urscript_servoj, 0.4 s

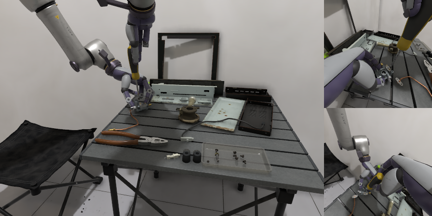R joints -15 66 102 -28 -18 -7, 568 29 190, 2 13 -99, 67 73 11, 14, tips 14 36 136, 24 69 138, 5 63 137, -11 28 71. L joints 17 95 61 -112 -35 83, 602 62 23, -30 -55 -78, -88 48 0, 31, tips 17 -29 136, 24 -73 137, 5 -79 137, -11 -28 70. Camera 145 -487 320, 66 63 -40, 69 -72 -1
servoj([-0.2608, 1.1510, 1.7756, -0.4903, -0.3218, -0.1228]) # right
rq_move(222) # right
set_thumb([0.014, 0.036, 0.136]) # right
set_index([0.024, 0.069, 0.138]) # right
set_middle([0.005, 0.063, 0.137]) # right
set_ring([-0.011, 0.028, 0.071]) # right
servoj([0.2975, 1.6521, 1.0729, -1.9501, -0.6080, 1.4507]) # left
rq_move(181) # left
set_thumb([0.017, -0.029, 0.136]) # left
set_index([0.024, -0.073, 0.137]) # left
set_middle([0.005, -0.079, 0.137]) # left
set_ring([-0.011, -0.028, 0.070]) # left

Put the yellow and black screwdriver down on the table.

servoj([-0.2458, 1.1218, 1.7920, -0.5841, -0.3104, -0.0530]) # right
rq_move(254) # right
set_thumb([0.017, 0.057, 0.129]) # right
set_index([0.023, 0.050, 0.131]) # right
set_middle([0.005, 0.060, 0.136]) # right
set_ring([-0.011, 0.027, 0.071]) # right
servoj([0.2982, 1.6626, 1.0663, -1.9490, -0.6046, 1.4456]) # left
rq_move(218) # left
set_thumb([0.013, -0.048, 0.131]) # left
set_index([0.025, -0.070, 0.136]) # left
set_middle([0.004, -0.063, 0.131]) # left
set_ring([-0.011, -0.028, 0.071]) # left
